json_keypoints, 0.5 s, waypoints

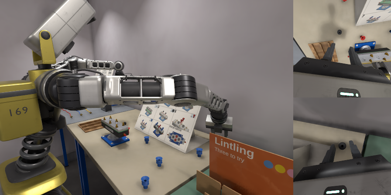R 650 -392 44, 49 13 -86, 26 -97 0, 44. L 503 188 196, 0 0 -100, -51 -86 1, 44. Base. Camera -137 -681 405, 70 69 -20, 70 -71 -5
{"right": {"points": [591.8, -407.6, 148.1, 641.8, -361.1, 44.4, 658.3, -423.2, 44.4]}, "left": {"points": [503.4, 188.6, 315.7, 486.7, 160.6, 195.9, 519.0, 215.7, 195.5]}, "base": [0.0, 0.0, 0.000]}

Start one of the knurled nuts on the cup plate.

{"right": {"points": [591.7, -407.7, 148.0, 641.7, -361.2, 44.2, 658.2, -423.3, 44.2]}, "left": {"points": [518.1, 199.2, 173.3, 518.2, 167.7, 53.2, 518.5, 231.6, 53.5]}, "base": [-0.1, 0.0, 0.000]}
